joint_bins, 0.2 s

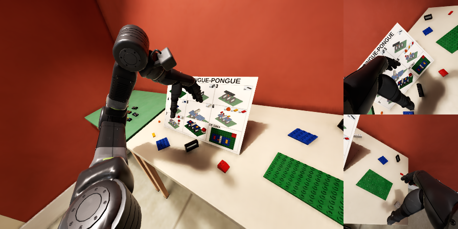R joints 126 20 -63 112 -98 115 -93, 436 -28 262, 0 0 -100, 100 0 0, 96, tips 15 -12 123, 21 106 124, 4 106 125, -13 107 122, -28 104 102. L joints 102 78 -32 125 95 -109 43, 386 339 247, 0 0 -100, -100 3 0, 96, tips 15 12 123, 21 -106 124, 4 -106 125, -13 -107 122, -28 -104 102. Torso joints 120. Base. Head 55 25. Camera 186 77 446, 39 74 -55, 79 -58 -22

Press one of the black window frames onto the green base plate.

128 128 128 128 128 128 128 255 128 128 128 128 128 128 128 128 128 128 128 128 128 128 128 110 157 118 138 131 167 109 255 128 128 128 128 128 128 128 128 128 128 128 128 128 128 128 128 128 128 128 128 128
